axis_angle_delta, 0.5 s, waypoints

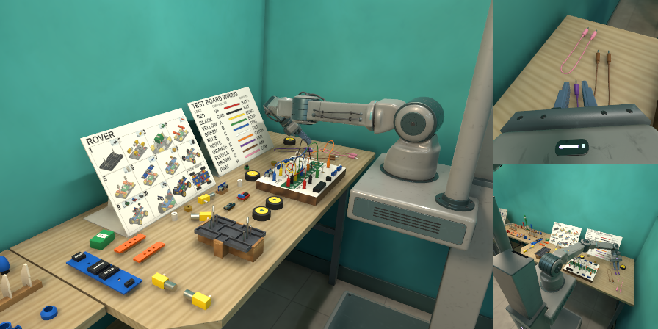R 542 -394 55, -63 -37 -69, -51 86 0, 22. Base. Camera -73 1168 609, 47 -80 -38, -85 -52 2

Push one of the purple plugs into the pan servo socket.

position: -0.5 -0.3 -4.5; rotation: -0.65 0.76 0.04 0.7
base: 0.0 0.0 0.0
